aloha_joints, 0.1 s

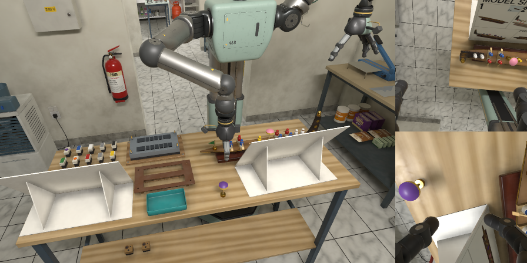R joints 88 39 -108 103 -70 -5 -16, 495 -186 162, 0 4 -100, -98 19 1, 55, tips 0 -37 145, 23 103 129, 0 36 147, -23 102 129. L joints -6 142 17 121 -62 45 -125, 419 343 496, 0 0 -100, 0 -100 0, 126, tips 0 76 145, 23 -102 129, 0 -74 147, -23 -102 129. Torso joints 909. Base. Camera 1271 -446 850, -80 15 -58, 20 98 -3
[-0.112, 2.473, 0.304, 2.112, -1.074, 0.786, -2.189, 1.00, 0.000, 0.076, 0.145, 0.023, -0.102, 0.129, 0.000, -0.074, 0.147, -0.023, -0.102, 0.129, 1.536, 0.678, -1.881, 1.798, -1.217, -0.084, -0.272, 0.44, 0.000, -0.037, 0.145, 0.023, 0.103, 0.129, 0.000, 0.036, 0.147, -0.023, 0.102, 0.129, 0.909, 0.000, 0.000, 0.000]

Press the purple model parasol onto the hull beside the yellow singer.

[-0.112, 2.473, 0.304, 2.112, -1.074, 0.787, -2.189, 1.00, 0.000, 0.076, 0.145, 0.023, -0.103, 0.129, 0.000, -0.074, 0.147, -0.023, -0.103, 0.129, 1.537, 0.649, -1.891, 1.676, -1.224, -0.059, -0.348, 0.44, 0.000, -0.037, 0.145, 0.023, 0.103, 0.129, 0.000, 0.036, 0.147, -0.023, 0.103, 0.130, 0.909, 0.000, 0.000, 0.000]
